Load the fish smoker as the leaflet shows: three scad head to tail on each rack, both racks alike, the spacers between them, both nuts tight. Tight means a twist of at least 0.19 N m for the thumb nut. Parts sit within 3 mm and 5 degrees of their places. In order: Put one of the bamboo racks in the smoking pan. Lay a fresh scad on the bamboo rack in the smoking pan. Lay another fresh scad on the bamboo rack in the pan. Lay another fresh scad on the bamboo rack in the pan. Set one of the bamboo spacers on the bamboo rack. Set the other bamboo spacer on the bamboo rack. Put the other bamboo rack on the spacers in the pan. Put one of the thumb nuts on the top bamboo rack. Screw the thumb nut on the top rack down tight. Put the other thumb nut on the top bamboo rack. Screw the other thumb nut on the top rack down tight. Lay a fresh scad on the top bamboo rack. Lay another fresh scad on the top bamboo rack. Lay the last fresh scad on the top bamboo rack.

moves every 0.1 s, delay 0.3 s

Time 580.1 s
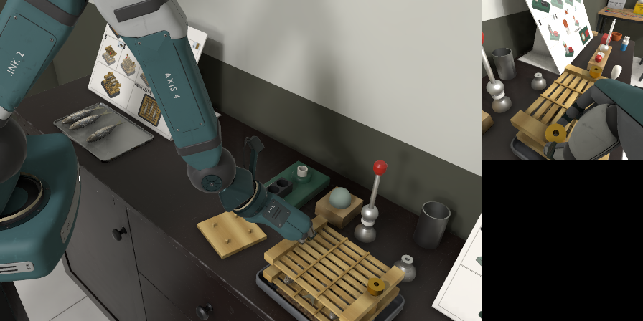C537 R526658409529580553577513437012t514528624i516566625m507545562e456532395

R498502499510508491500
R498502499509506491500
R499502499507505492500
R499501499505503495500t503513497
hold
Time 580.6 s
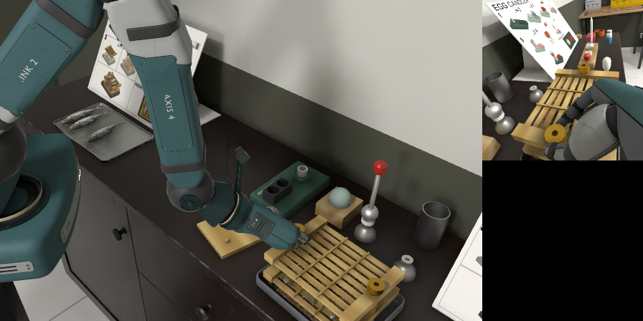C537 R526658409550563560569513429012t514528624i516565625m507545562e463537396

R500500500
hold
R501500500499499501500t503510498i501492498
R502499500494496506500t501503499i500497499
R502498501489492511500t500499500i500501500
R503497501486489514500t500497500i500503500
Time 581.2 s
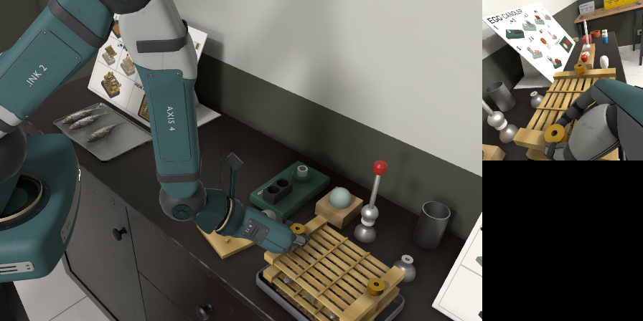C537 R526658409554558561568513428012t515528624i516565625m507545562e465539396

R504497501485487514500t499495500i500505500
R504497502485485513500t500493500i500507500m500499505
R504497502484483512500t500495500m500499506
R503497502483480511500t501498500i500503500m500501507
R503497502483478510500m500500506
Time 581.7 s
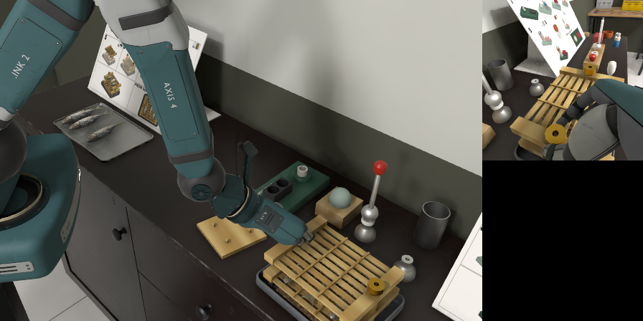C537 R526658409528580552577513438018t515524624i516569625m507545563e456531395

R503498503484477508500m500500505
R503499503484475506500m499499504
R502499503484474504500
R501499503485473503500
R500500504485473501500m500500501
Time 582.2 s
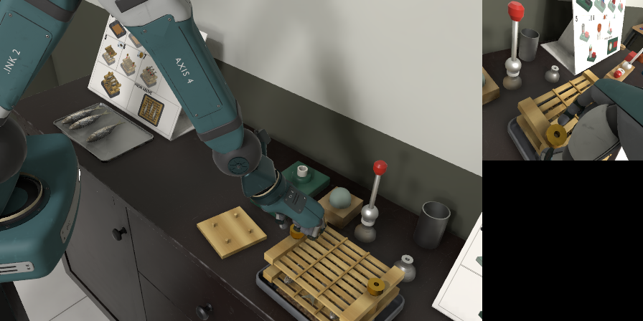C537 R527658409496596528594513470023t515520624i516573625m507544572e454530396

R500500504485472499500
R499500504485472498500
R498500503486473497500
R498500503486473495500
R497501503486473494500
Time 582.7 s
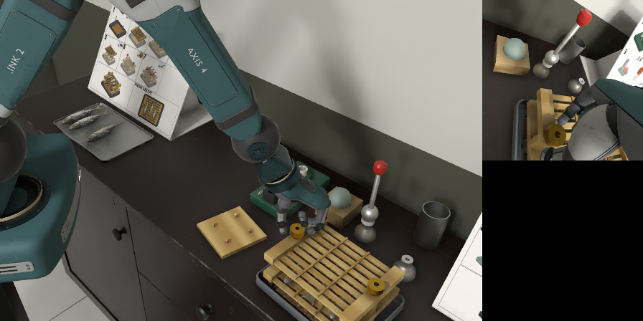C537 R527658410488599494598513518023t515520624i516573625m506543574e454530398

R497501503486475492500
R497501503487476491500
R496501503487478490500
R496501502488480488500
R496501501488481486500
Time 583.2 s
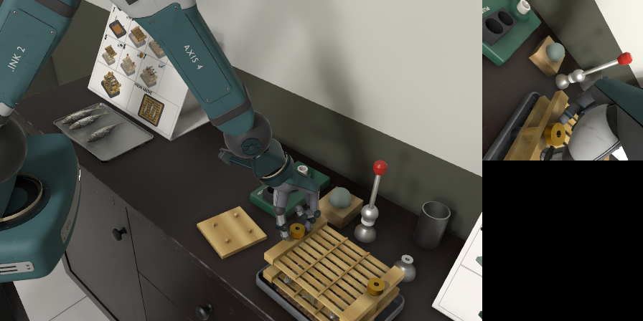C537 R526658410510594466579513560023t515520624i516574625m506543574e453530400

R496502501488483486500
R497502501489486486500
R497502500491489487500
R498502500495494492500
R500501500498498497500
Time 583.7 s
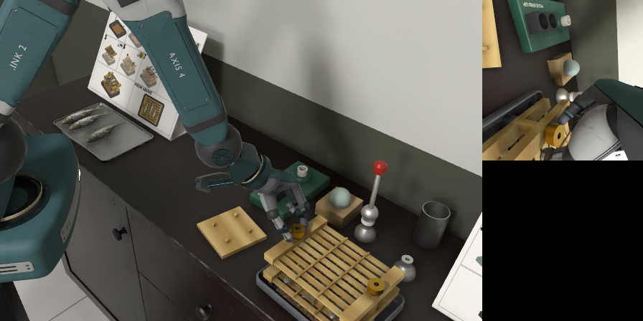C537 R526658410546577456557513581023t515520624i516574625m506543574e454530402

hold
hold
R501499499503503504500t500505500i500496500
R502499499506507509500
R502498500508510511500i500496500
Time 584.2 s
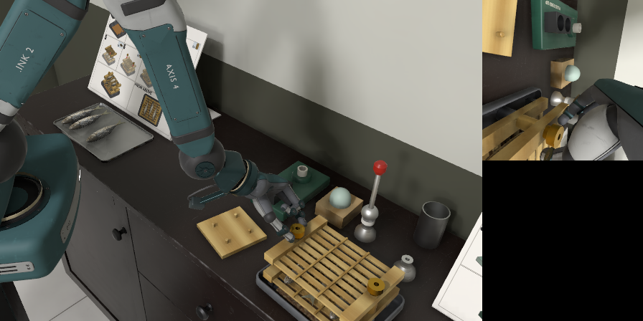C537 R526658410557569455551513585023t515520624i516574625m506543574e456532402

R503498500508511511500t500504500i500496500
R503498500508512511500t500504500i500496500
R503498500509513511500i500496500
R503498500508512509500t500501500i500498500
R502499499506510507500t500506498i500494498m500500498
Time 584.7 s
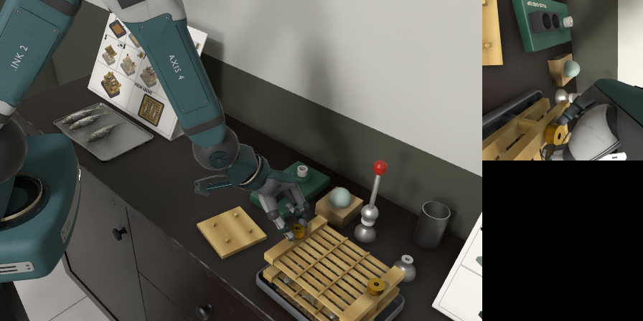C537 R526658410537582457562513578015t515526624i516569625m506543574e453530401

R501499499504506504500t501511497i501490497m500500497
Rt501513497i501489497m500500497
Ri501489497m500500497
Rm500500497
R500500500501501500500m500500497
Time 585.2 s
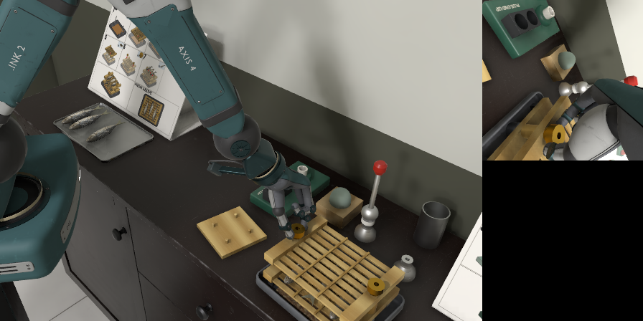C537 R526658410519591462573513567012t515528624i516566625m506544572e453530400

R501499500503504502500m500500497
R502499499505508504500
R502499499506511505500m500500497
R501499499507513505500t502513496m500500497
R501499499507513505500
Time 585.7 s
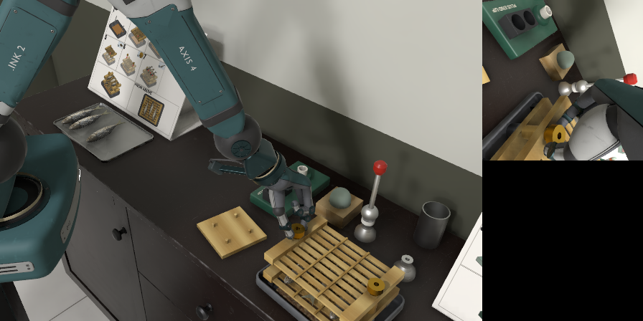C537 R526658410515592464575513564012t514528624i515566625m506544568e453530400

R501499499507513504500m500501497
R501499499507513503500
R501499499506511503500
R501499499503506502500
hold
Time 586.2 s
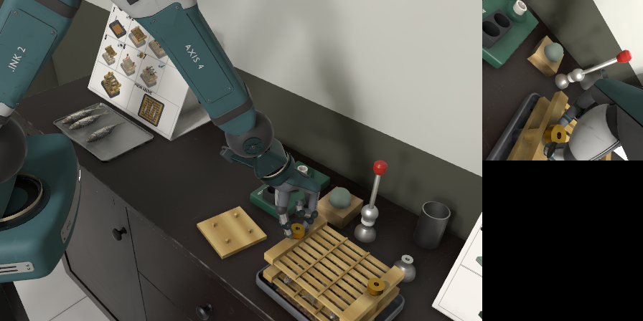C537 R526658410499597475588513546012t514528624i515566625m506544564e454530399

hold
R500499499502505501500
R501500499505510502500
R501500498506512502500
R501499498507513502500
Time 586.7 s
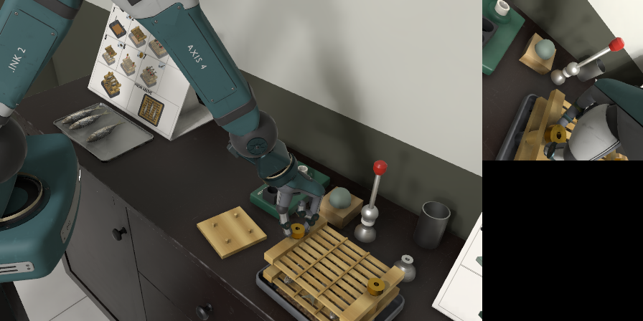C537 R526658410495598479591513539012t514528624i515566625m506545563e454530399

R501499498507514502500
R500499498507514502500
R500499498507513501500
R500499498506511500500
R500499498503506500500
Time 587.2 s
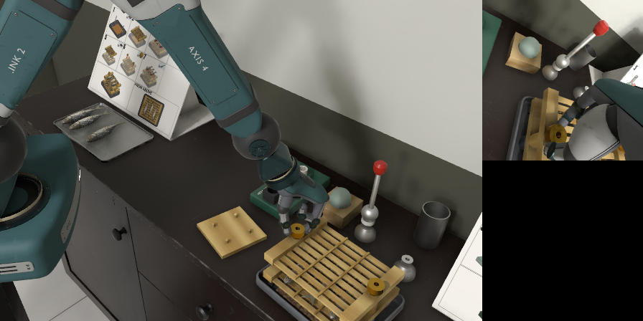C537 R527658410488599494598513517012t515528624i515566625m506545563e454530398

R500500499501502500500
hold
hold
R500499499502505501500
R500499498505510501500
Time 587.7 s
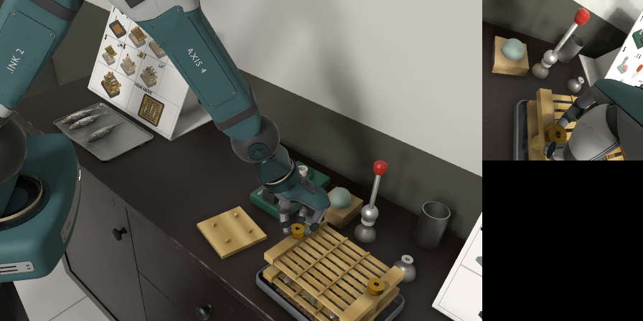C537 R527658410487599503599513505012t515528624i515566625m506545563e454530397

R500499498506512500500
R499499498507513499500
R499499498507513499500
R500500498507513499500
R500500498507512499500
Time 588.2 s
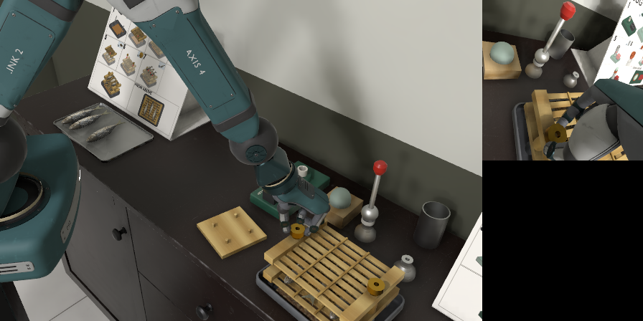C537 R527658410488598514599513489012t515528624i515566625m506545563e454530397

R499499498506511498500
R500499499504506499500
R500499499501502500500
hold
hold
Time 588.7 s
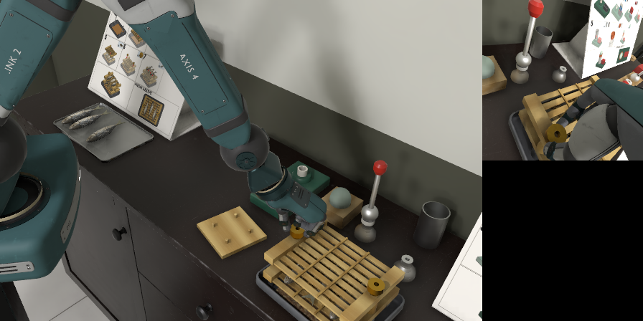C537 R527658409495596527595513472012t515528624i515566625m506545563e454530396

R500500499503504499500
R499500499505509498500
R499500498507511497500
R499500498508512497500
R499500498508512496500
R498501498509512495500
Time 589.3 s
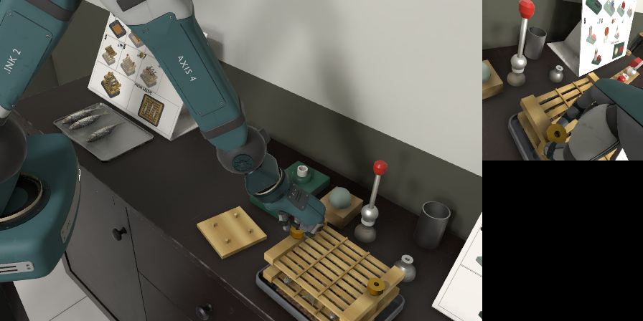C537 R527658409499595532592513464012t515528624i515566625m506545563e454530396

R498501499509512495500
R498501499509511495500
R498501498508510495500
R498501498507508495500
R499500499504505497500
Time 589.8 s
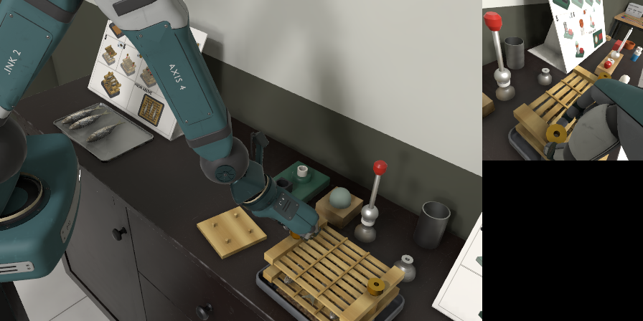C537 R526658409516587546583513446012t514528624i515566625m506545563e455530395

hold
hold
R501499500494494504500t502510498i501492498
R502499501489487508500t501503499i501497499
R503498502487483509500t500499500i500501500
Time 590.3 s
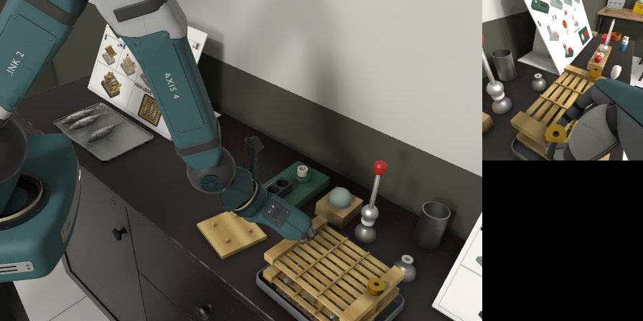C537 R526658409526582551578513439012t514528624i515565625m506545563e456531395

R503498502486481508500t499497500i500503500
R503498503485479507500t499495500i500505500
R503499503485477506500t499494500i500506500m500499505
R502499503485475505500m500498507
R501499504485474503500m500499509
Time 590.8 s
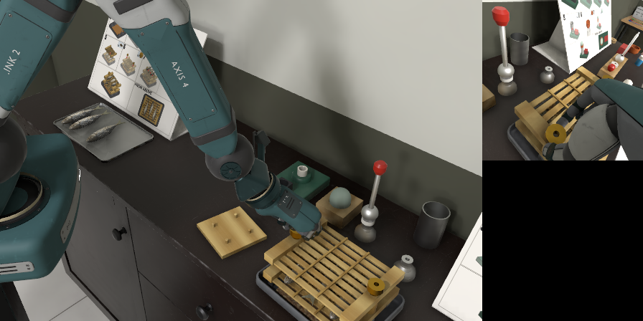C537 R527658409502594535591513460016t515525624i515568625m506545563e454530396

R501499504485473501500t501499500m500500506
R500500504486473500500m500501504
R499500504486473499500
R499500504486472497500m500500502
R498500504485472495500
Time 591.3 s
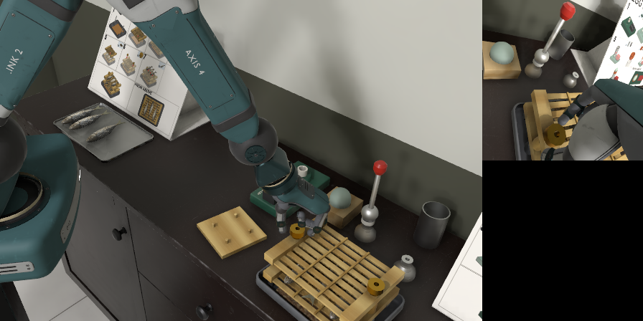C537 R527658409487599503599513504023t515520624i515573625m506543572e454530397

R497501504486472494500
R497501503486474493500
R497501502486475491500
R496501502486476489500
R496501502487478488500
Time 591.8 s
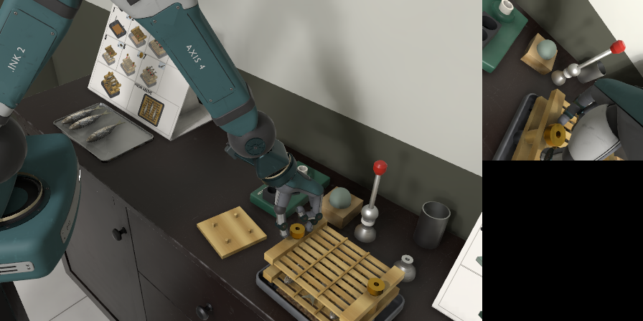C537 R526658410502596472585513551023t515520624i515573625m506543574e453530399

R497502501488481487500
R497502501488483485500
R497502501489485485500
R497502500490488486500
R498501500494493491500
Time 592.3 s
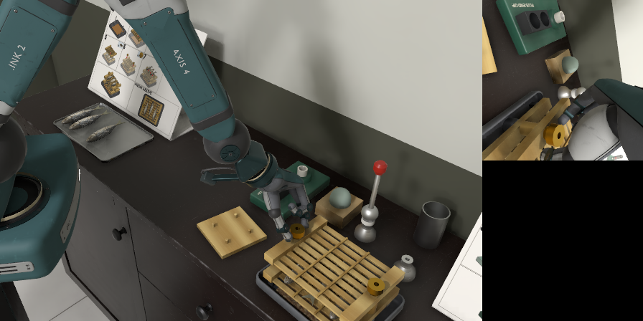C537 R526658410538582457561513578023t515520624i515573625m506543574e453530401

hold
hold
R501500499503504505500t500504500i500496500
R502500499506507509500i500491500
R502499499507509510500t500504500
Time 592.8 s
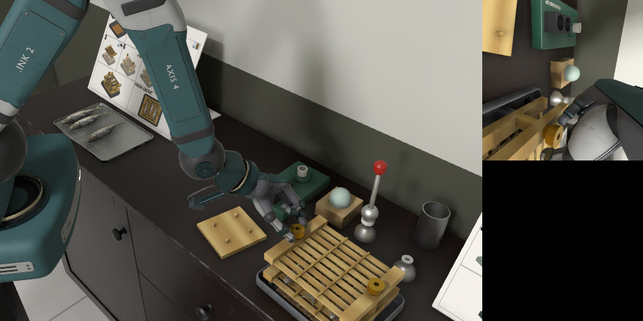C537 R526658410558569455551513585023t515520624i515573625m506543574e456532402

R502498500508510511500t500504500i500497500
R502498500508512511500i500502500
R502499499509512510500t500503500
R503499499509513509500t500503500
R503498499508513509500t500501500i500497500m500500499
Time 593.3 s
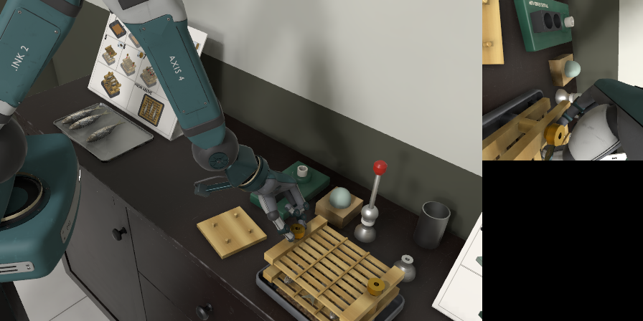C537 R526658410538582457561513578015t515525624i515568625m506543574e453530401

R502498500507512507500t500506499i500492499m500500498
R502499500506511505500t500510497i501487497m500500497
R501499499504506503500t501511497m500500497
R500499499501502501500t501513497i502488497m500500497
Rm500500497
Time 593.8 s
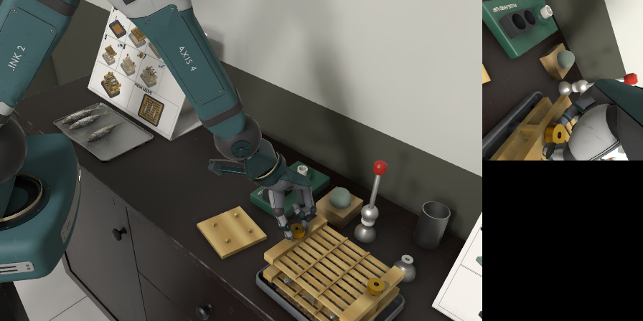C537 R526658410514592464576513564013t515528624i515567625m506543573e453530400

Rm500500497
R500500500500501500500m500500497
R501500500503505502500m500500497
R501499499505509504500
R501499498506512505500m500500497
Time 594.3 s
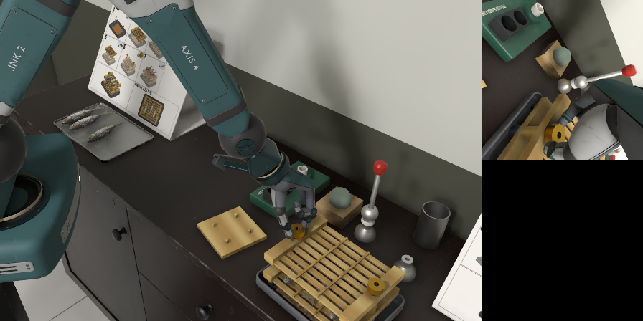C537 R526658410511593465578513561011t515529624i516566625m506543568e453530400

R502499498507514504500
R502499498508515504500
R501500498508514504500t503512497m500501498
R501500498507513503500
R501500498506512502500
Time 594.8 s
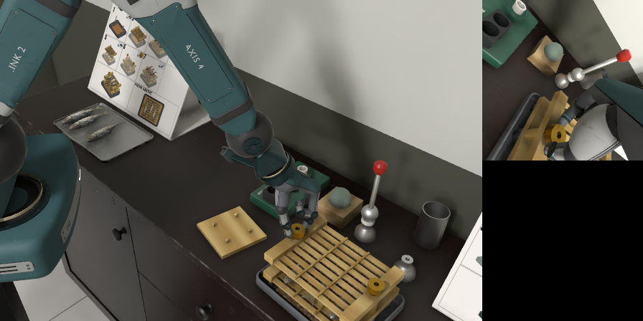C537 R526658410498597475588513545011t514528624i516566625m507544564e454530399

R500500498503507501500
R500500499
hold
R500500499500500500500
hold
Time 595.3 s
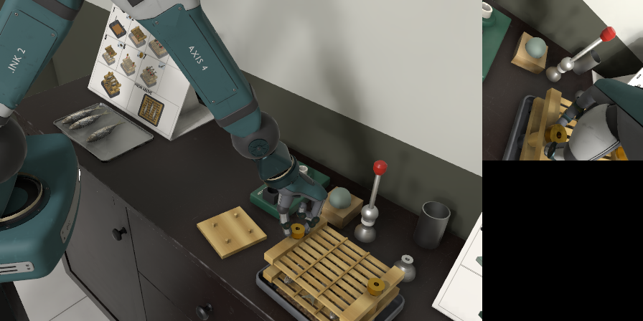C537 R527658410491599486595513529012t514528624i516566625m507544563e454530398

hold
R500496500499497499500t502506499i500494499
R499493500497494497500t499500500i500499500
R499490500496492495500t500498500i500502500
R499488500496492494500t499496500i500504500
R499489500496493494500t500492500i500507500m500499503
R499492500497494495500i500505500m500499506
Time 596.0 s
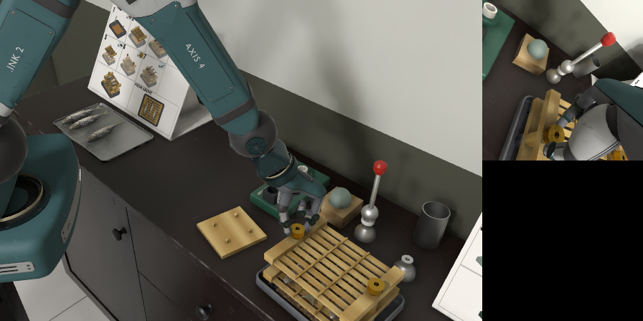C537 R527655410496598482593510536013t514528624i516567626m507544563e452529398

R500495500t501496500i500503500m500500507
R500499500499499500500m500500506
Rm500500506
R500500500500500500500
hold
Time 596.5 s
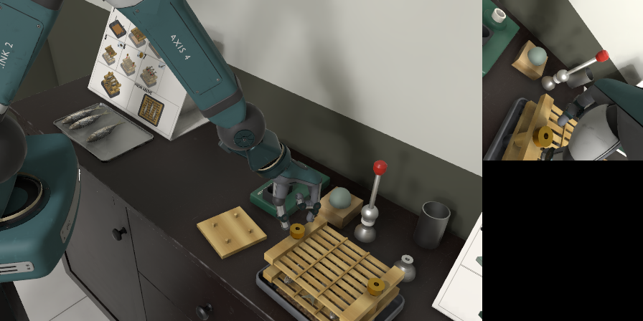C537 R527652410505597477590505543023t515520624i516573625m507544570e449527398

Rt500497501i500505501m499500505
Rt500487502i502516502m499501521
Rt500477501i503523501m497528545
Rt500473498i507526498m498553546
Rt500479496i506518496m501555529
Ri505510497m503540508
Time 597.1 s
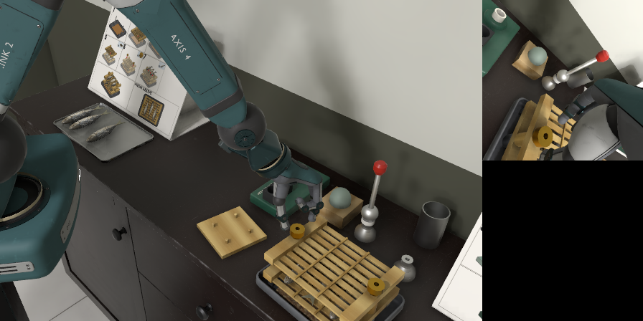C537 R527652410505597477590505543035t515513626i516583627m506542587e449527398

Rm502519500
hold
hold
Rm500501500
hold
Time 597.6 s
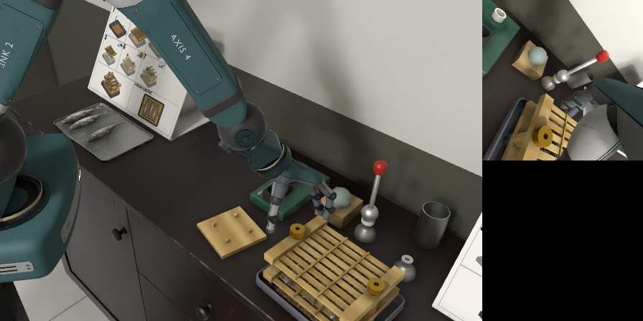C537 R527652410505597477590505543096t515488623i523602626m506604626e449527398

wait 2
Rt501502501i500501500m500499500
Rt500519502i500490500m500488500
Rt500518502
Rt500515501i501491500m500489500
Rt500511500i501492499m500489500
Rt500512500i500490500m500488500
Rt500512500i500490500m500488500
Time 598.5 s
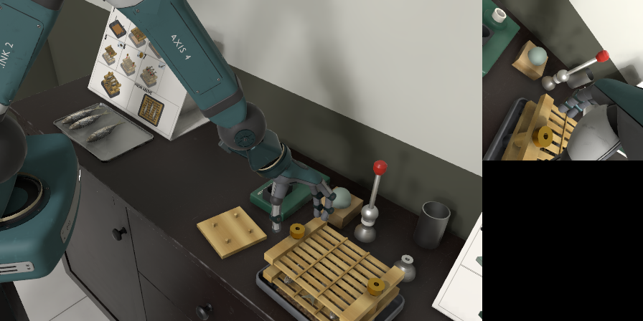C537 R527652410505597477590505543074t515505625i523592626m506595626e449527398

Rt500504500i500489500m500488500
Rt500502500i500496500m500495500
Rt500502500i500495500m500495500
Rt500504499i500498499m500498499
Rt501514498i499492499m500493498
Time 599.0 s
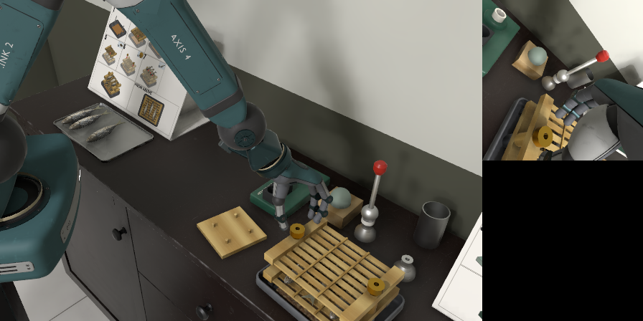C537 R527652410505597477590505543047t515516625i524578626m506578626e449527398

Rt500505499i500496499m500497499
Rt500497500i500501500m501500500
hold
Rt500495501m500502501
hold
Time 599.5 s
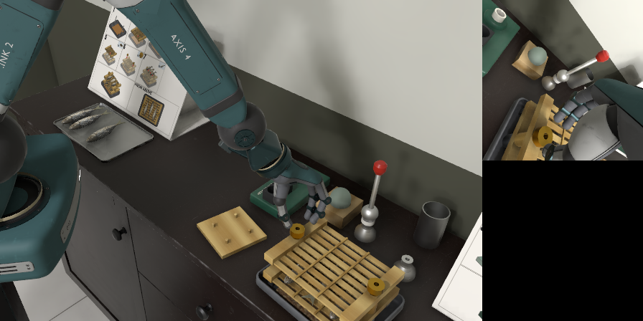C537 R527652410505597477590505543034t515524624i524572625m506573624e449527398

Rt500501500m500500501
R500502500t500504499i500499500m500498499
R500506500t501514497i500494499m500493498
R499509500t500505499i500498500m500497499
R499509500t501512498i499494500m500494499
R499509500t499494502i500501501m500502501
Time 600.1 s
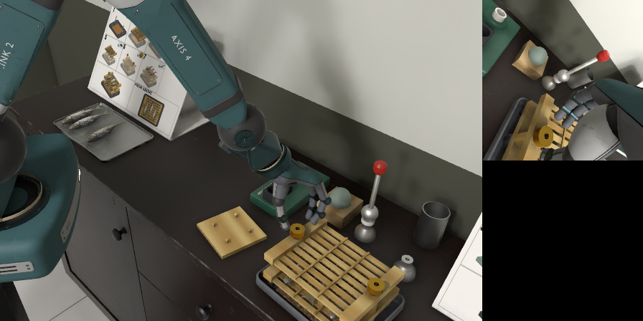C537 R527653410505597477590505543036t515523623i524574625m506573624e449527398

R499509500
R500507500t499491502
hold
hold
Rt500503500i500499500
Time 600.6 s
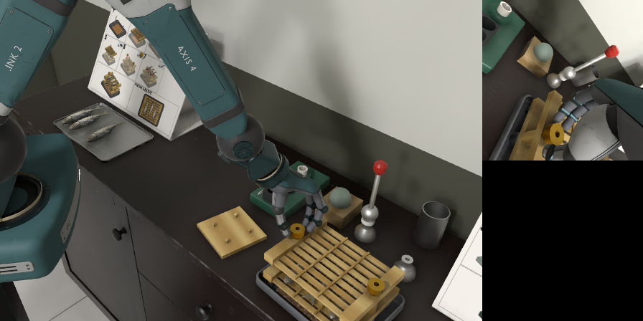C537 R526658410505597477590506543035t515523624i524572625m506572625e453529399

Rt500507500i500495500m500496500
hold
Rt500506500i500495500m500496500
Rt500505500i500495500m500496500
Rt501500500i500495500m500496501
Rt500499500i500499500m500496501
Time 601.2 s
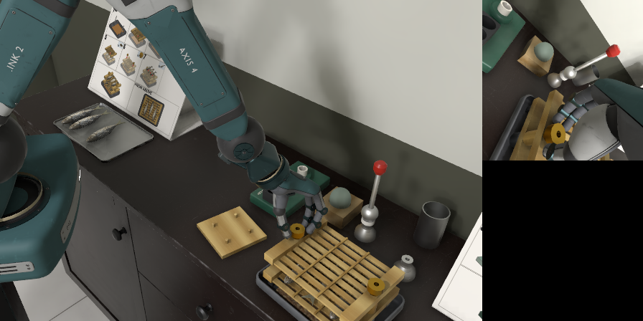C537 R526658410505597477590505543026t515527625i524568625m506569625e453530399

R500500499501502500500m500495500
R500500499503505501500t500502499i500498499m500499499
R500500499504507502500t501514496i499492498m500494497
R500500499505508502500t502523493i498487497m500490496
R500500499506509502500t502523493i498487497m499489496
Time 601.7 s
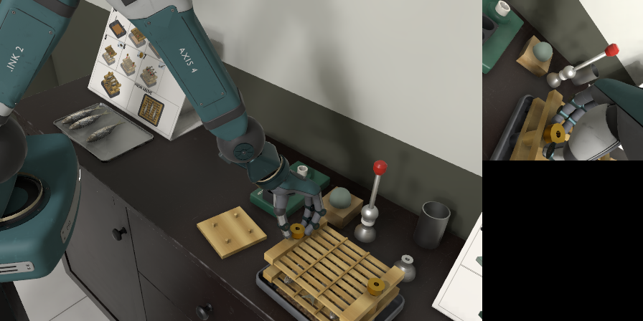C537 R526658410504598479591505540024t515527625i524566626m506565626e453529399

R501500498506510502500t503522493
R501500498506510502500
R501500498506510502500t504523492i498488496m500489495
R501500498506510501500t505525491i498487495
R500500498506510501500t505526490m500488495
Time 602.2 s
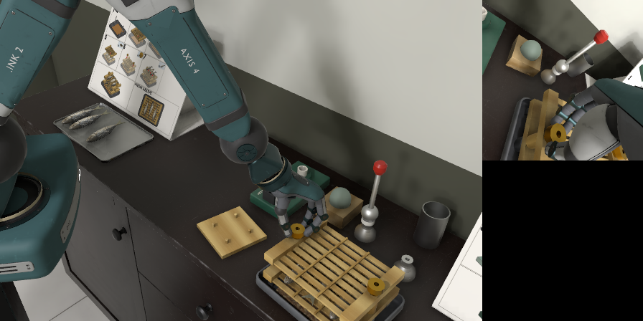C537 R526658410497599490597505524019t514529624i524564626m506563625e453530398

R500500498505509501500t505528489i497486495
R500500499505508501500
R500500499503506500500t506530488i497485494m499487494
hold
hold
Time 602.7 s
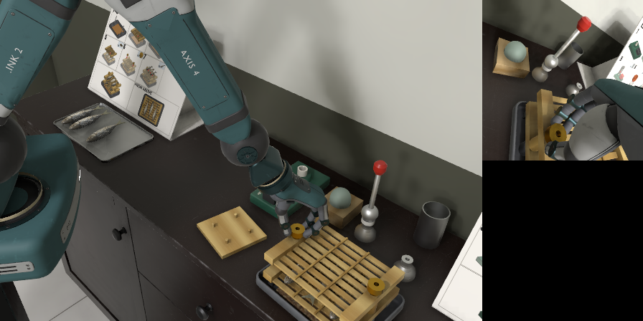C537 R526658410494600502600506508019t513530624i524563625m506563625e453530397

R500500499502503500500m500487495
R500500499504506500500
R500500499504507500500
R500500499505508500500
R500500499505509500500
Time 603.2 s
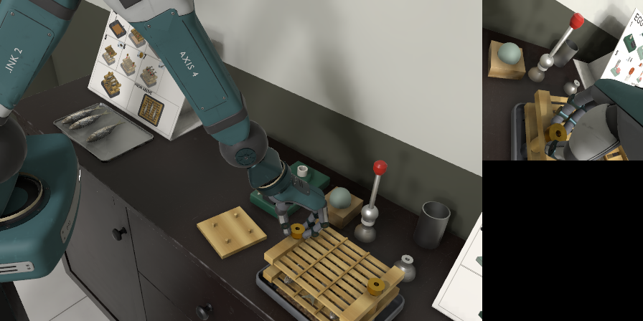C537 R526658410495600506600505501018t514530624i524564625m505563624e453530397

R500500499506509500500
R500500499506509499500
R500501498506509499500
R500501499506509499500
R500500499506508499500
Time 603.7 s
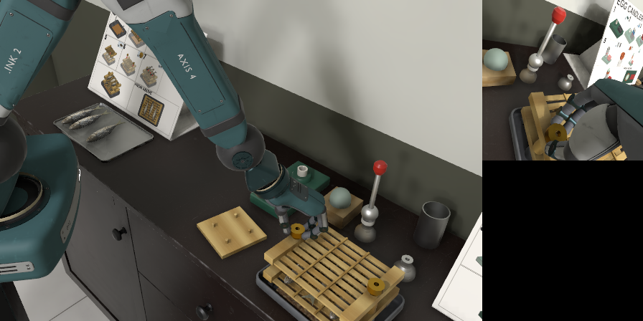C537 R526658410497599517599505486018t514530624i524563625m505563624e453530397

R500501499506508499500
R500501499506508498500
R500501499505507498500
R500501499504506499500
R500501499503504500500
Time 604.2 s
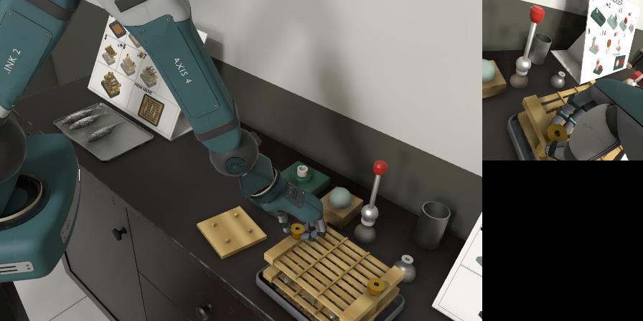C537 R526658409503596527596505472018t514530624i524563625m505563624e454530396

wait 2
Rt505524492i498488496m500491497
Rt502508498i499496499m500497499
Rt500499500i500501500m500501500
Rt500497500i500503500m500503500
Rt500496500i500505500m500505500
Rt501493500i499508500m500509501
